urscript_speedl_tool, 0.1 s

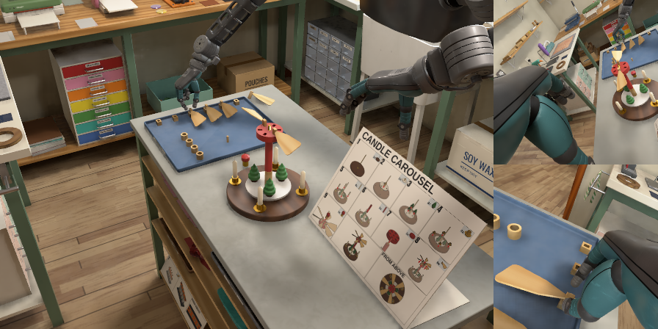R -218 907 1646, 10 97 -20, -88 0 -47, 9, tips 15 30 124, 16 64 126, 7 43 74, -10 40 66. L 249 496 838, -14 98 11, 77 18 -61, 96, tips 15 12 123, 21 -106 124, 4 -106 125, -13 -107 122. Base. Camera 956, 0 58 81, 100 1 0

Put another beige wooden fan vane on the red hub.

speedl(in_tool([-0.003, -0.004, 0.027, 0.00, 0.00, 0.00]), a=5) # right
rq_move(248) # right
set_thumb([-0.005, 0.021, 0.000]) # right
set_index([0.001, -0.024, 0.000]) # right
set_middle([0.000, 0.000, 0.000]) # right
set_ring([0.000, 0.000, 0.000]) # right
speedl(in_tool([0.000, 0.000, 0.000, 0.00, 0.00, 0.00]), a=5) # left
rq_move(0) # left
set_thumb([0.000, 0.000, 0.000]) # left
set_index([0.000, 0.000, 0.000]) # left
set_middle([0.000, 0.000, 0.000]) # left
set_ring([0.000, 0.000, 0.000]) # left
set_base([0.000, 0.000, 0.00])
